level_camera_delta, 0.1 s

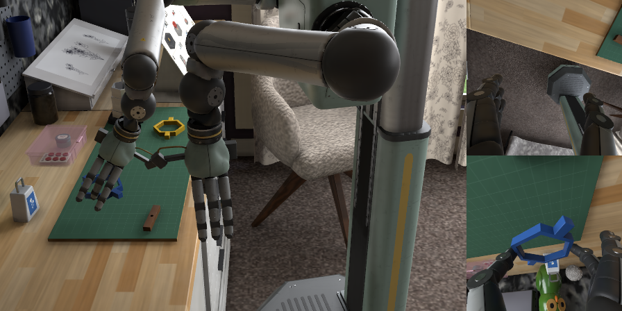R -334 747 1226, -47 88 5, -17 -3 -99, 86, tips 0 -54 145, 23 91 138, 0 50 146, -23 91 138. L -64 627 930, 0 100 0, -17 0 99, 126, tips 0 76 145, 23 -74 147, 0 -74 147, -23 -74 147. Base. Camera 841, -2 49 87, 100 3 0

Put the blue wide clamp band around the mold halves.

R500485534500503500485t500504500i500500500m500493500r500501499 L500500500500500500500 B500500500
